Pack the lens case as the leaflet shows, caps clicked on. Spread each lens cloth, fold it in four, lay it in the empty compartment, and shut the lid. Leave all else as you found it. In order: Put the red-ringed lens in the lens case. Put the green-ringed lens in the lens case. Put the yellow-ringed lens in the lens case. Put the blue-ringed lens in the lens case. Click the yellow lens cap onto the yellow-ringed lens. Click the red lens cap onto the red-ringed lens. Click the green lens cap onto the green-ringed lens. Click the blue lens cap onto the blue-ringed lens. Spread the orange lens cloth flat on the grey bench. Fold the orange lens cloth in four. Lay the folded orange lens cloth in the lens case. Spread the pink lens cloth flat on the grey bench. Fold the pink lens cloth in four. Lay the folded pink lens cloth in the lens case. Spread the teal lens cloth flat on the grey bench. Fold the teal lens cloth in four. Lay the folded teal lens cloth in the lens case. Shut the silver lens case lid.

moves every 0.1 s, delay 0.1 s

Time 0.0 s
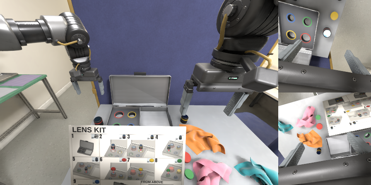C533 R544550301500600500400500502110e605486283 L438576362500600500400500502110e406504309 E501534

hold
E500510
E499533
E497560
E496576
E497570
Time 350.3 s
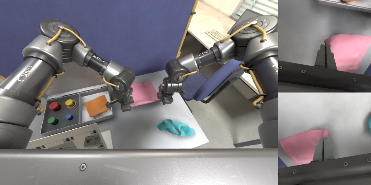C555 R537652334497599516518516403002e588545330 L481652324498598517482483597002e437549334 E500556

R509522475495500498500e508528498 L502522473494500500500
R509521474495500498500e505524498 L502521472494500500500
R509519475495500498500e501516499 L502520472494500500500
R507514479496500498500 L500515477495500501500
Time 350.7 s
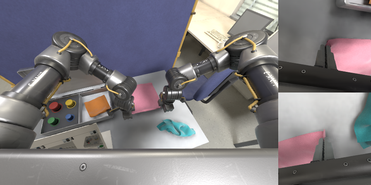C555 R539660325498600509518510402002e589555329 L483660314499599510482490598002e439558333 E500556

R506509486497500498500 L499510484
R505505492 L498505491
hold
hold
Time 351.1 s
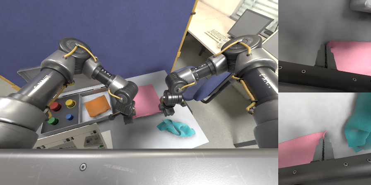C555 R540662321498600507519507402002e589557329 L484663311499600508482492598002e441561333 E500556

hold
R501500499 L498501498
R500500499500500499515 L500501498499499501515
R500500498500500499508 L500500498499500501508
R501499498500500500518 L500500497499500500518e503497500
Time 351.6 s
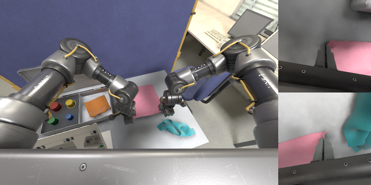C555 R539662321499600507519507402002e588557330 L484663311499600508482492598002e442561333 E500556

R501499497 L500499496e504498499
R501499497500500500513 L501499496500499500510
R501499497 L501498496
R500499498500500500508 L501499497500500500508
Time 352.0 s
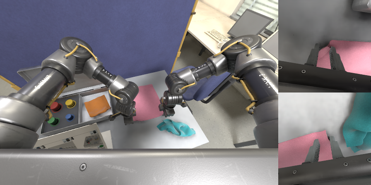C555 R540662320499600507519507402030e589557330 L484663310498600507481493598030e443560333 E500556

R500499498 L500499498
L500499499
hold
hold
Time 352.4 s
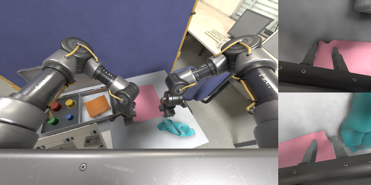C555 R540662319499600507519507402038e589557329 L484662309498600507482493598038e443560333 E500556

hold
R501494498499500500504 L500494498499500500504
R501488497498500499500 L500487497498500500503
R502480499497500499500 L498480499497500499500
R502476504497500499500 L496476503497500499500
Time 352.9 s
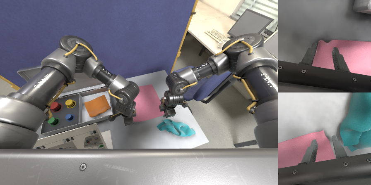C555 R540659319499600505519505402042e589554330 L484659308498600506482494598041e442556333 E500556

R503474511497501500500 L492475509497500499500
R503475516497500500500 L491475514
R504476521 L489477518498500500500
R503479523498500499500 L490479519498500500500
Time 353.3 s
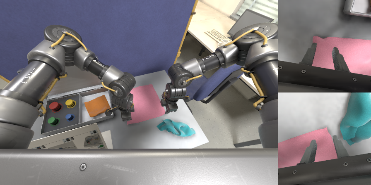C555 R541650322499600502518502402042e592547329 L482651311500600503482497598041e436550334 E500556

R501484525e499482499 L489484523498500500504e480481499
R498489527 L490489526
R497494530 L490495529
R497498532 L492498531500500500497
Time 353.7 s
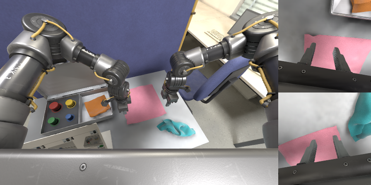C555 R542643333500600500518500402042e592540329 L477644321500600500482500598045e427542333 E500556

R496501533 L493499532
R496501531 L493499530
R496500524 L493500524
R498499516 L495500516
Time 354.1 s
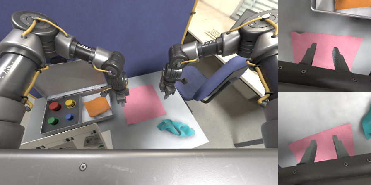C555 R540643345500600499518499402042e588540330 L474643333500600500482500598042e423541333 E500556

R499500507
R500500503
L500500500
hold
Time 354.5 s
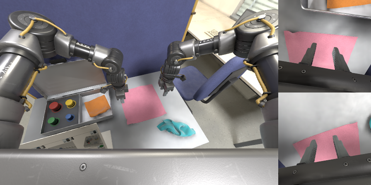C555 R540643348500600500518500402042e588540330 L474643336500600500482500598042e422542333 E500556

hold
hold
R498507501500499500500 L500506499500499500500
R496514502500498500504 L500514499500498500504e502509501
R492524504500496500500 L500524498500496500500e505518501
